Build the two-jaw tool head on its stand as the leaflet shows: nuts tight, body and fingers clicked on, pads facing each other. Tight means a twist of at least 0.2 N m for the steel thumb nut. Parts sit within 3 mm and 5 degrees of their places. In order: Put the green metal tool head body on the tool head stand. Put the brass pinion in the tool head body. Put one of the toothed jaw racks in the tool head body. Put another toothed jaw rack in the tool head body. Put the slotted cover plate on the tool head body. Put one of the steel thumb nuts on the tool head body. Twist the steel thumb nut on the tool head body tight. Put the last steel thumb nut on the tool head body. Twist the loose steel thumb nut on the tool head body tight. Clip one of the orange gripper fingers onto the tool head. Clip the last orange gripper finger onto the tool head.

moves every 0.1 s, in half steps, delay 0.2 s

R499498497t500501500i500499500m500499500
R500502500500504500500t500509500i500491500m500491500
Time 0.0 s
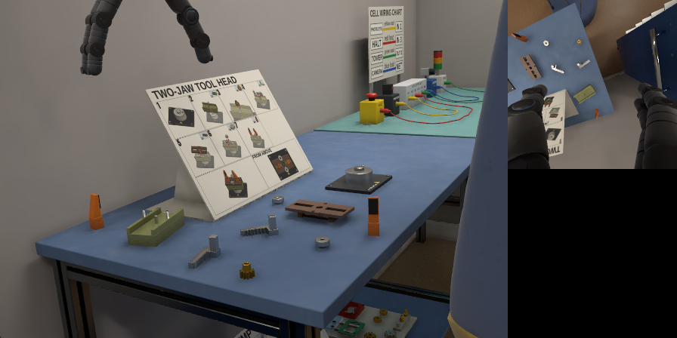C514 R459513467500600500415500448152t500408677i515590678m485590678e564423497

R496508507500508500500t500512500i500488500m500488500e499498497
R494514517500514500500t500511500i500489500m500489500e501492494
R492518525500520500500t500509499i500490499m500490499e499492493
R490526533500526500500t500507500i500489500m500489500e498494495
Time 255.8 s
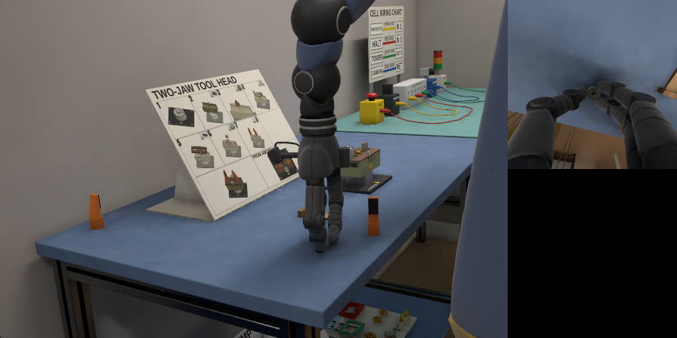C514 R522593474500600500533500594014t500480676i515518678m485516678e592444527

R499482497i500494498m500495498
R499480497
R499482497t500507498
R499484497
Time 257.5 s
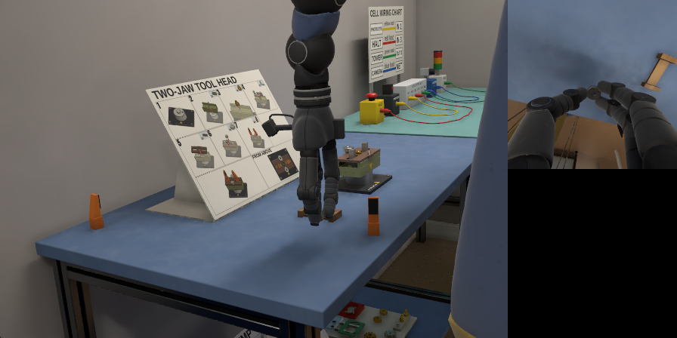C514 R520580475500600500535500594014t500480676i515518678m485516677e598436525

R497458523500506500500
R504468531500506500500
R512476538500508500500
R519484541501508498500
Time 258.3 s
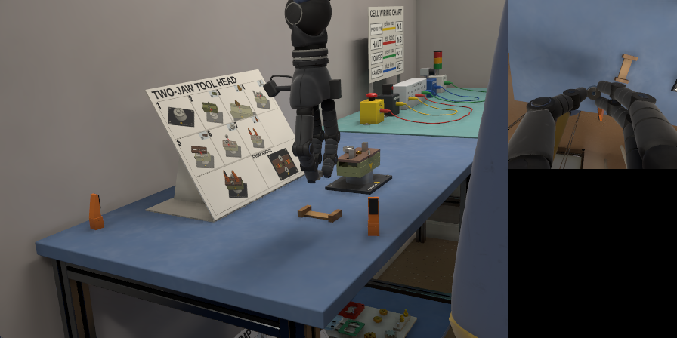C514 R523566490501600500545500589014t500480676i515518678m485516677e612429525

R529494549501508498500e543504508
R528494550500508500500e546508510
R528494550502508501500
R530496551503508499500
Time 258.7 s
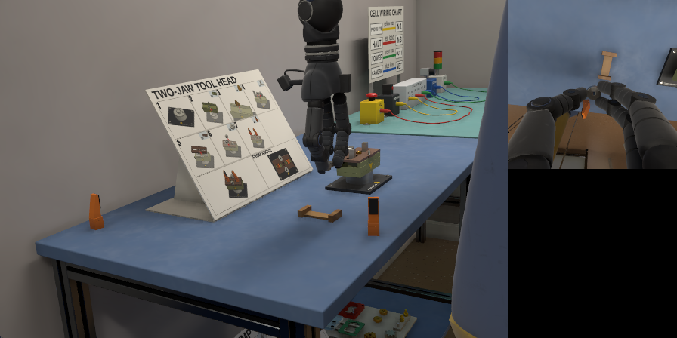C514 R529565501500600500551500586014t500480676i515518678m485516677e623429527

R529494549501508498500
R529494549501508498500
R527494548502508501500t500507497m500496499
R529494549502510501500
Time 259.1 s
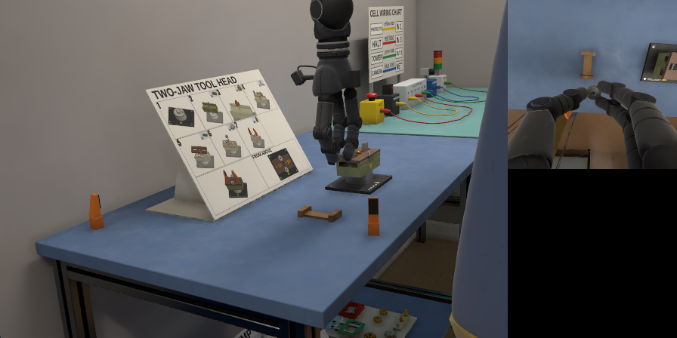C514 R535565513500600500556500583014t500480676i515518678m485516677e632431529

R531494549501510498500e537504503
R530494551501508498500e535504502
R528494550503508499500e540526514
R530494551502508501500e547544522
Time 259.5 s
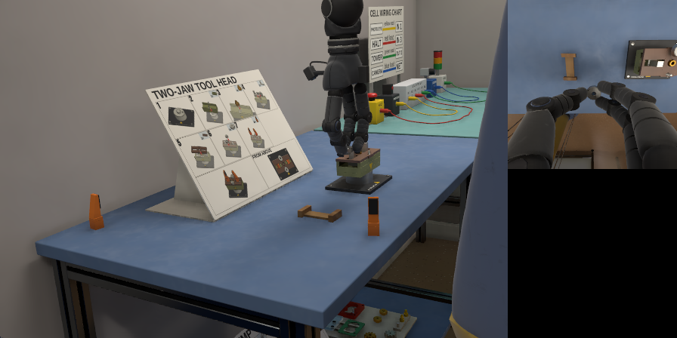C514 R541564523500600500561500579014t500481676i515518678m485516678e641432530

R531496549500508500500e542534515
R531494549501508498500
R529494549501510498500
R526496549503510499500
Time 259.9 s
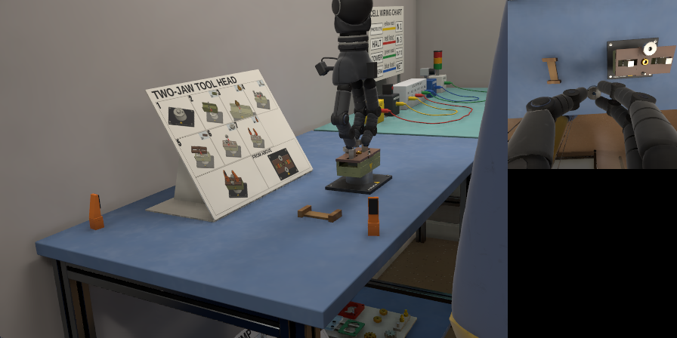C514 R548563536500600500566500575014t500481676i515518678m485516678e651438532

R526500549503508499500
R524504550500508500500
R522508549500506500500
R518510545503506499500e506512505
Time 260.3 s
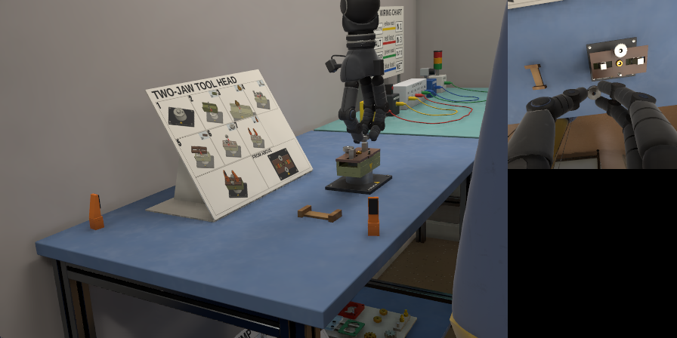C514 R555563547500600500571500570014t500481676i515518678m485516678e656440533

R513510540503504499500e502510505
R509508531e504512506
R507508522500502500500e502512505
R503502511
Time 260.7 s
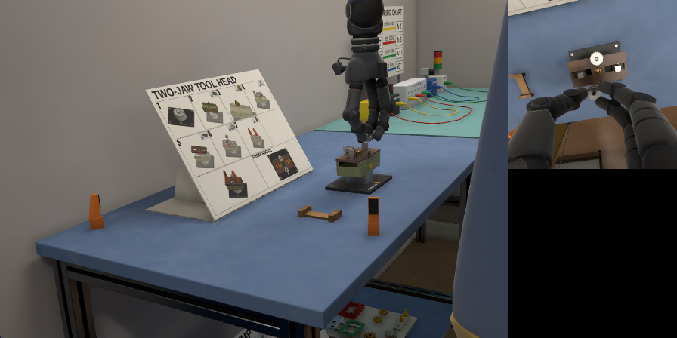C514 R559566558500600500574500567014t500481676i515518678m485516678e658442534

hold
hold
hold
hold
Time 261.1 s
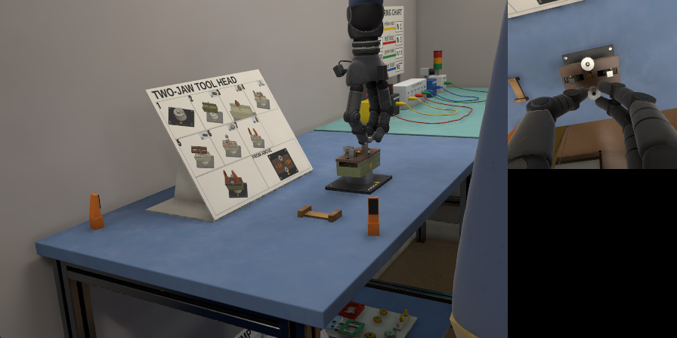C514 R560567562500600500575500567014t500481676i515518678m485516678e658443534

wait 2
R500502496
R498508495
R497510496
R497512496
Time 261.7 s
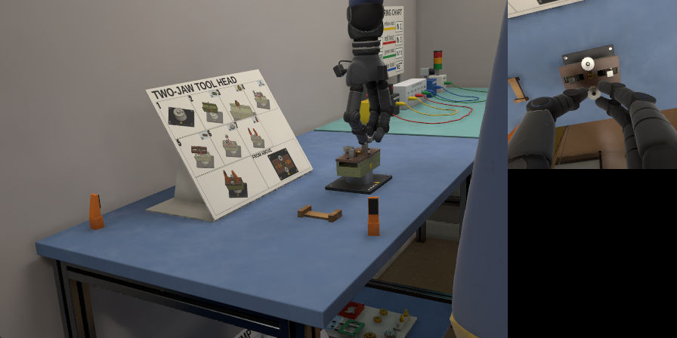C514 R560567561500600500575500567014t500481676i515518678m485516678e658443534

R499510497
R500506496
hold
hold
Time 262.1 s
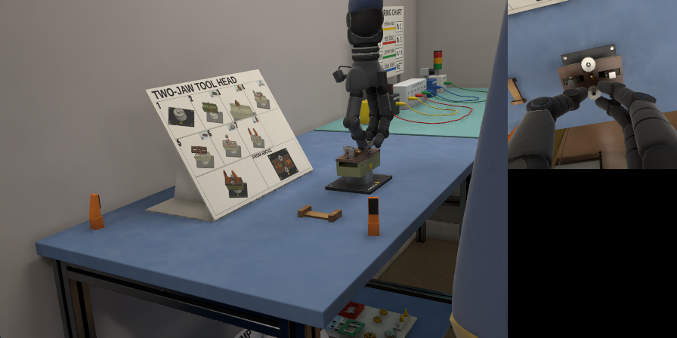C514 R559571561500600500575500567014t500481676i515518678m485516678e658445535

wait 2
R499498497
R499500497
R499500497
R499500497
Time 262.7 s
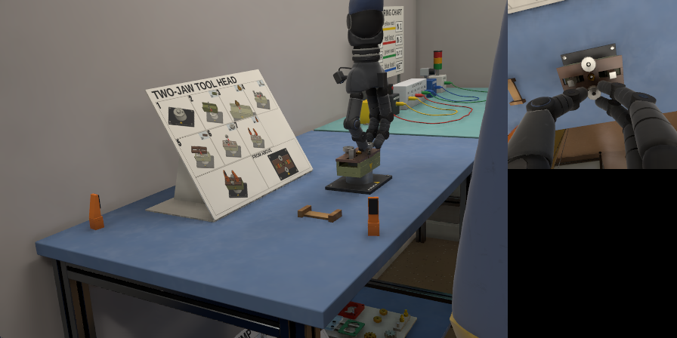C514 R559571561500600500575500567014t500481676i515518678m485516678e658445535

hold
R499498497
R499498497e505516507
R499500497e508526511
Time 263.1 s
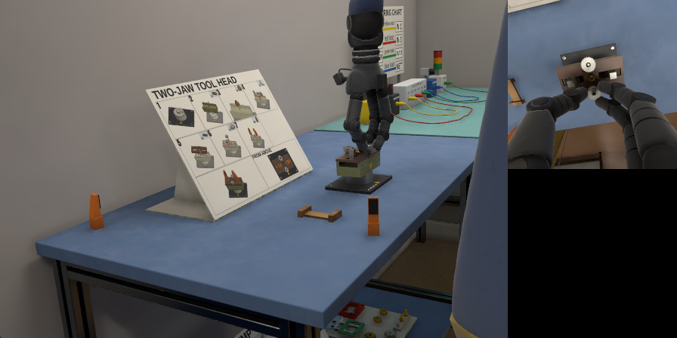C514 R559572561500600500575500567014t500481676i515518678m485516678e658446535

Re508528511
R499500497
R499502497
hold
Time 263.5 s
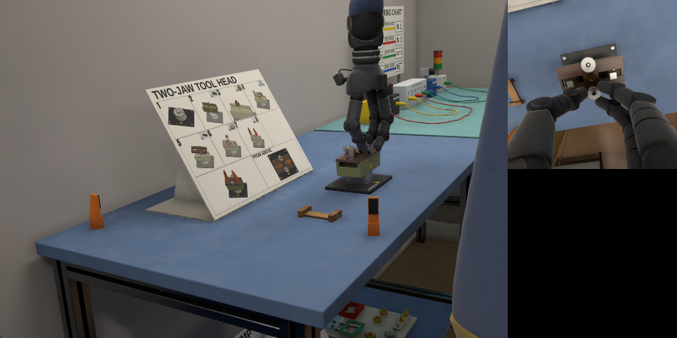C514 R559572561500600500575500567014t500481676i515518678m485516678e659449537

R497500496
R499496497
hold
hold
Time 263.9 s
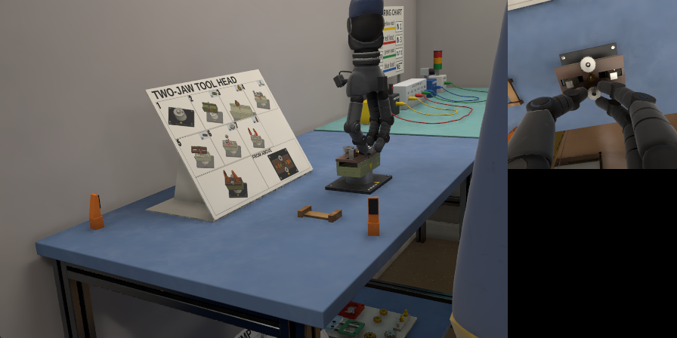C514 R560573561500600500575500567014t500481676i515518678m485516678e659450537

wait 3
Rt500505499i500495499m500496499
R497496496t500502499i500498499m500498499
Rt500499500i500501500m500501500
Ri500501500m500501500
R499494497t500499500
R499492497
R499492497
hold
Rt500501499
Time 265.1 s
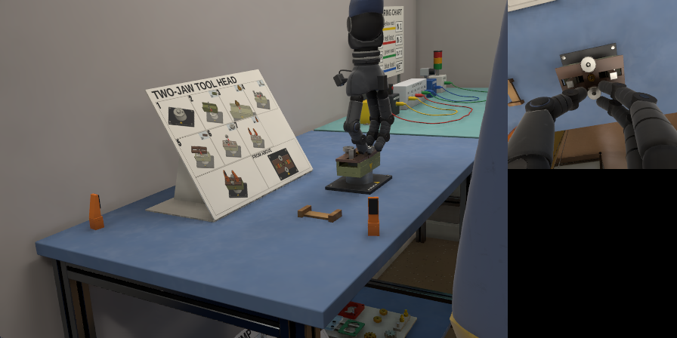C514 R559573561500600500575500567017t500479676i515519678m485519678e659450537

R499496497m500499499
Rt500501500
Rt500501501
Rt500502501
Rt500503501m500501500
Rt500501500i500498500m500499500
Rt500503499i500496499m500497499
Rt500503498m500496499
Rt500502499
Rt500503499i500496499m500496499
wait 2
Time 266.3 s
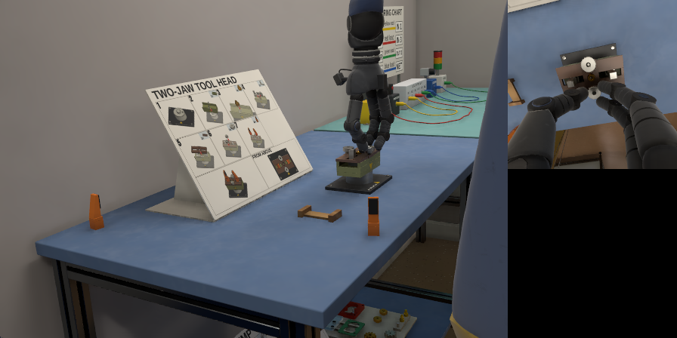C514 R559572561500600500575500567014t500481676i515518678m485518678e659450537

R499498497500516500500
R499498497500534500500
R499498497502554501500
R499498497502568501500
R499498497500574500500e501518507
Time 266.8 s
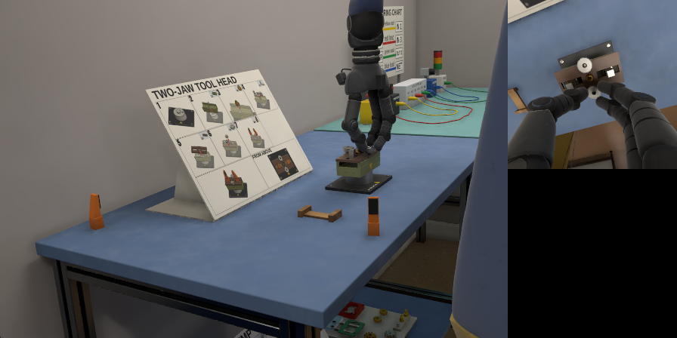C514 R559572561500600500582500557013t500481676i515517678m485517678e659451537

R498498499500576500500t500505498
R498498499500576500500
R499498497500576500500i500496499m500497499e504518506
R499498497500576500500t500505498
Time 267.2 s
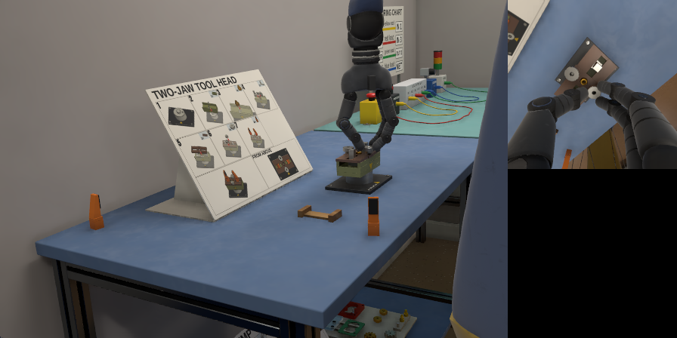C514 R559572562500600500600500500013t500482676i515517678m485517677e661454538

R499498497500576500500
R501498498500576500500e503514504
R501498498500574500500e496486495
R500498496501576498500
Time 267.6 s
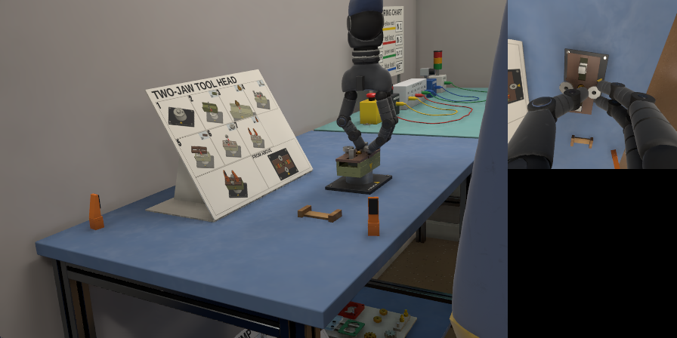C514 R559572562500600500584500445013t500482676i515517678m485517677e662457540

R500496496503576499500e499504502
R501498498502576501500
R501498498499576502500i500498499m500499500
R501500498500576500500e502514505
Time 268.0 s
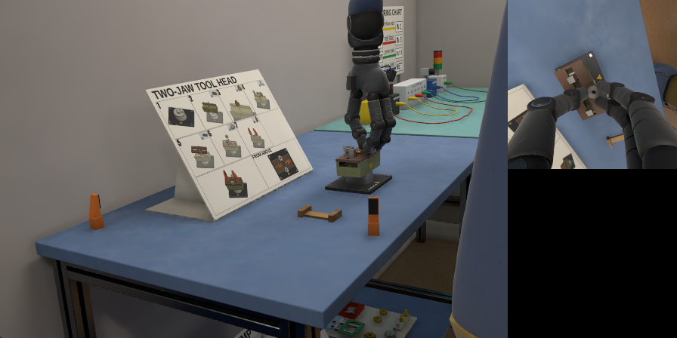C514 R559572562500600501541501409012t500482676i515516678m485516677e661456539

R500500496500576500500e493486496
R500498496500576500500e496486495
R500498496500576500500
R500500496500576500500e504518506
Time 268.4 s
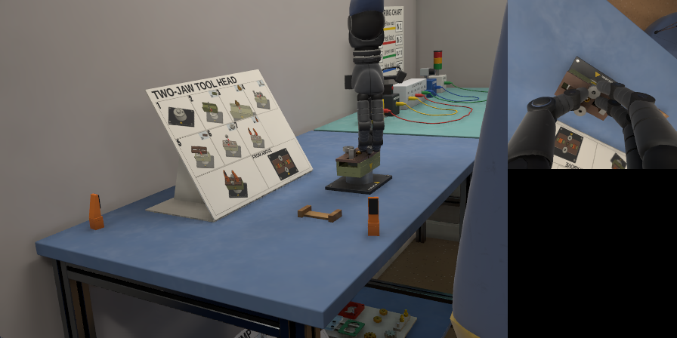C514 R560572563500600501485501401012t500482676i515516678m485516677e662456539

R500500496500576500500
R500498496500576500500e502504501
R500498496500576500500e496486495
R499498493500576500500
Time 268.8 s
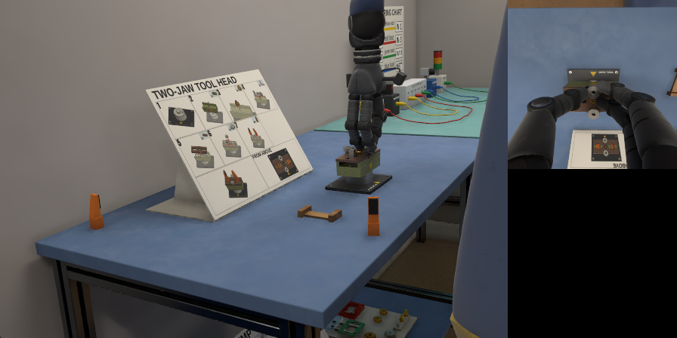C514 R560572563501600501434501425012t500482676i515516678m485516677e662458540

R498498495502576501500e505510503
R500500496502576501500t500504499i500499500
R500500496499574502500e506518505
R498500495499576502500t500504499e498494499
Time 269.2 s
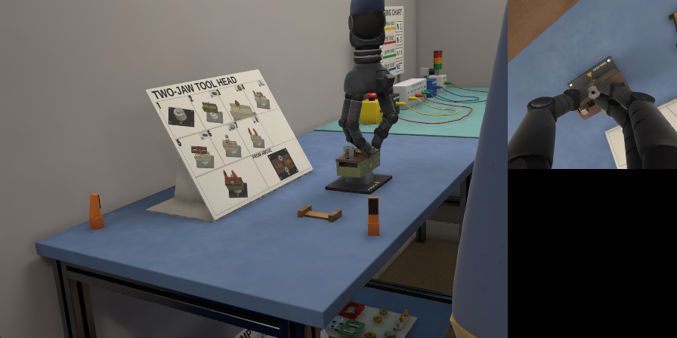C514 R561572562501600501404501473011t500482676i515516677m485516677e662456539

R498500495500576500500e495488497
R496500494500576500500
R496500494500576500500e502516505
R497500496500576500500
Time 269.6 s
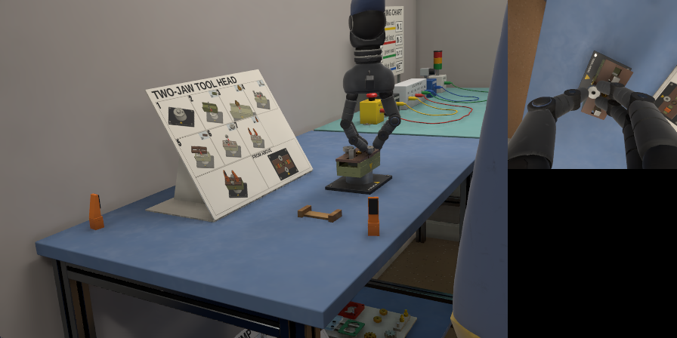C514 R561572562501600501404501529011t500482676i515516678m485516677e662455539

R496498495502576501500e504516505
R496500495502576501500
R497500496499574502500e504516505
R497500496499558502500e500498500
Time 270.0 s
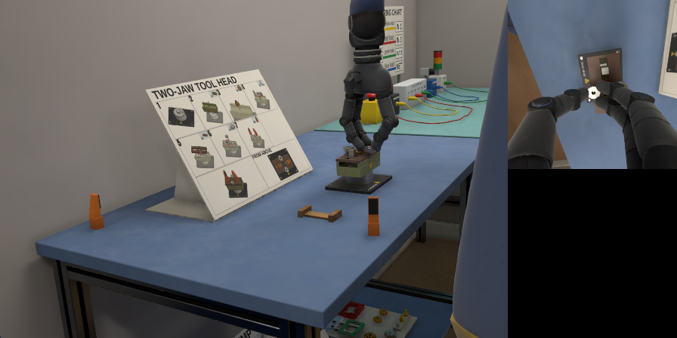C514 R561572561501600501436500577011t500482676i515516678m485516677e662458540

R497500496502542501500e496484495
R497500496502522501500
hold
R499500497500500500500
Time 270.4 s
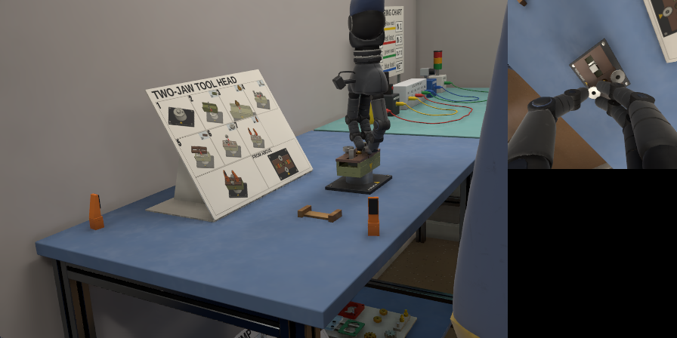C514 R560572561501600501471500596011t500483676i515516678m485516677e662457539

hold
hold
R499498497t500502500m500499500
R499496497t500499500i500499500m500499500
R499494497t500498500i500502500m500502500
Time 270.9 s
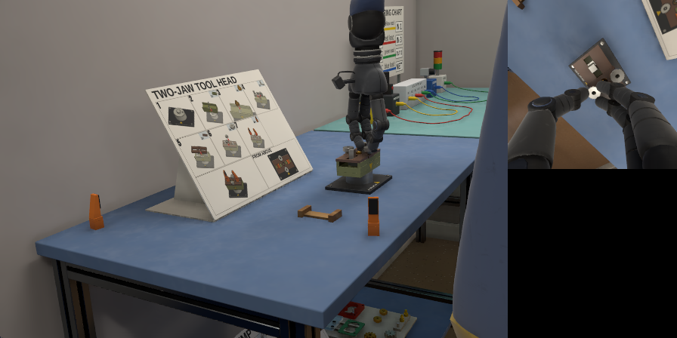C514 R560572561501600501472500596011t500483676i515516678m485516677e662456539

R499492497500496500500t500498500i500503500m500503500
R499492497500484500500
R499492497500466500500t500499500i500503500e499492497
R501494498500440500500t500498500e496486495
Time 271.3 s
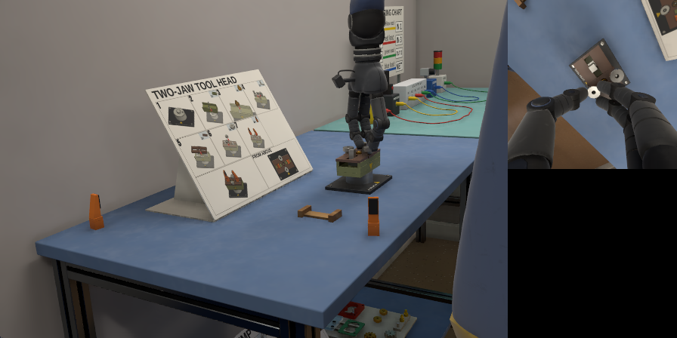C514 R560571561501600500469500595015t500481676i515518678m485518678e662456539

R501496498500416500500m500501500
R501496498500406500500e496486495
R501498498500404500500
R499496497500404500500e492484494
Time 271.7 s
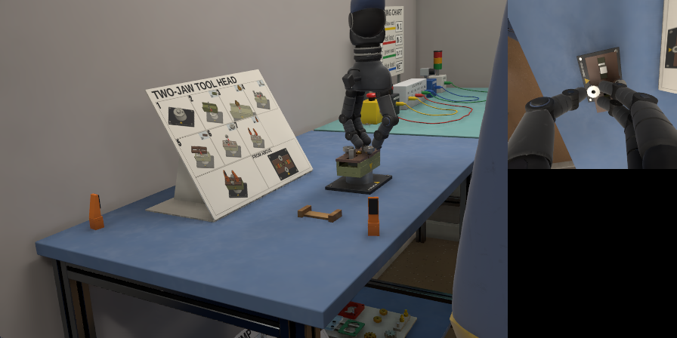C514 R561571561500600500428500569018t500479676i515520678m485519678e662453538

R501498498501406498500
R498496499500406500500e491484495
R498496499500406500500
R498496499500406500500e488482494
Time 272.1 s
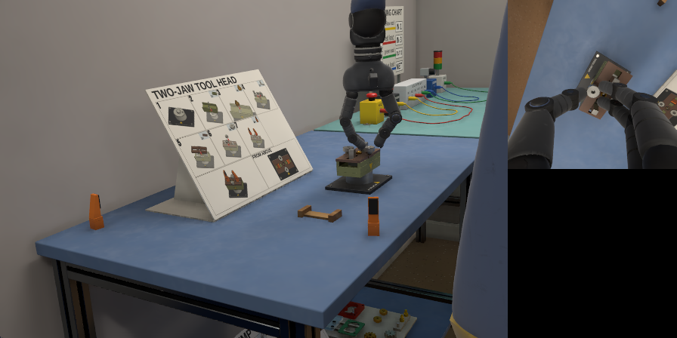C514 R561571562500600501400500504019t500479676i515520678m485520678e660449536

R501498498501406498500
R498496499501404498500
R498496499500402500500e488482494
R498496499500400500500
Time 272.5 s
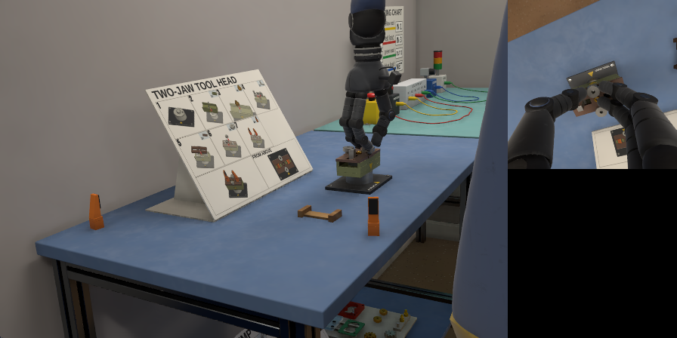C514 R560571562501600501421501438019t500479676i515520678m485520678e658444535

R496496498500400500500e484480492
R497498496500402500500
R497496496500402500500e483478489
R497496496500400500500
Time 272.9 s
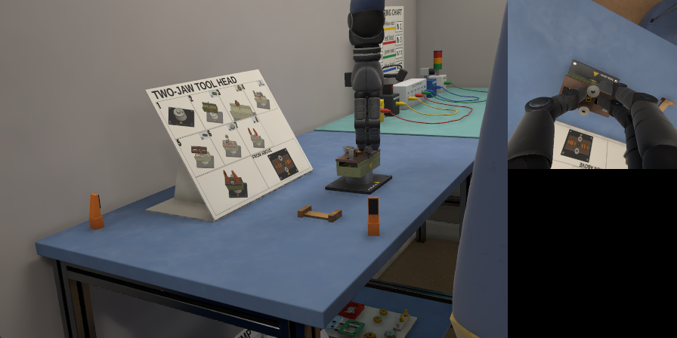C514 R560571562500600500485500401019t500479676i515520678m485520678e656439533

R497496496500400500500e480478490
R499496497500400500500
R499496497500400500500e481476488
R499496497500400500500
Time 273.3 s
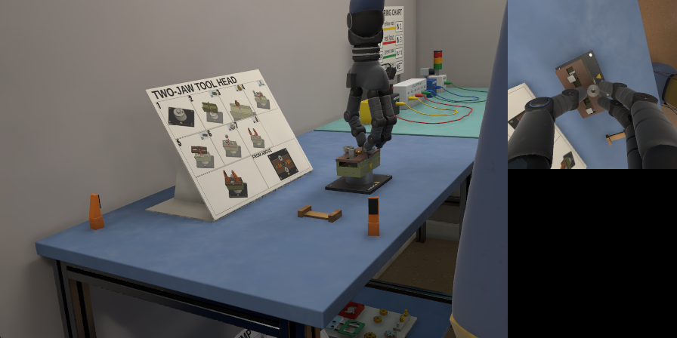C514 R559571562500600500556500417019t500479676i515520678m485520678e652433530

R498496495500402500500
R498498495500404500500
R500498496500404500500
R500496496500406500500e496498498
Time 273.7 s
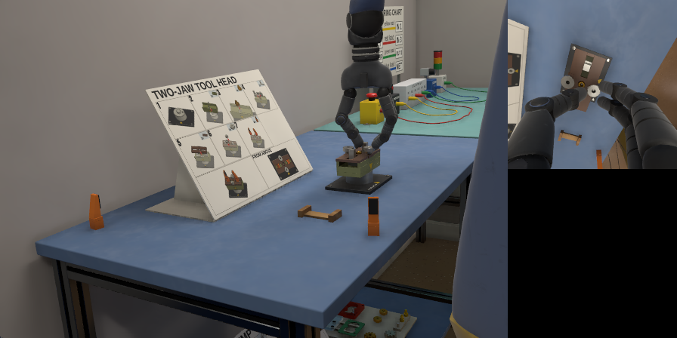C514 R559571562500600500597500477019t500479676i515520678m485520678e648428527

R500496496500406500500e503508504
R500498496500404500500e502508505
R500498496500404500500e500506504
R500496496500406500500e502506505
